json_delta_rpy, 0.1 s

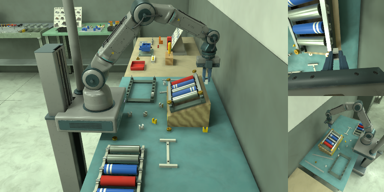R 612 107 1103, 0 0 -100, 100 1 0, 13. Base. Camera 401 -1125 1637, -8 89 -46, 100 8 -3

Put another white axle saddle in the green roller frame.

{"arm": {"position": {"x": -16.6, "y": 18.8, "z": 3.3}, "grip": 0.06}}
